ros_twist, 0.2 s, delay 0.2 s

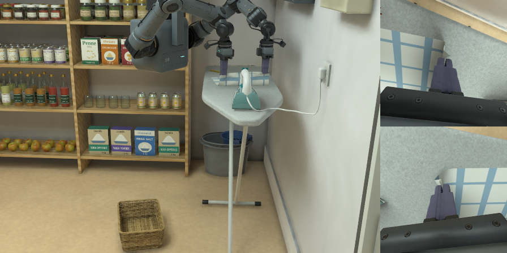R 407 -29 954, -2 2 -100, -78 62 3, 2. L 564 111 957, -2 2 -100, 66 -75 -3, 2. Base. Camera 1482 -1874 1383, -54 78 -32, 82 57 1

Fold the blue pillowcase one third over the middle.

right_twist: {linear: {x: -0.097, y: 0.112, z: -0.005}, angular: {x: -0.31, y: -0.26, z: 0.00}}
right_gripper: {position: 0.000}
left_twist: {linear: {x: -0.096, y: 0.119, z: -0.018}, angular: {x: -0.31, y: -0.26, z: 0.00}}
left_gripper: {position: 0.000}
cmd_vel: {linear: {x: 0.000, y: 0.000}, angular: {z: 0.00}}
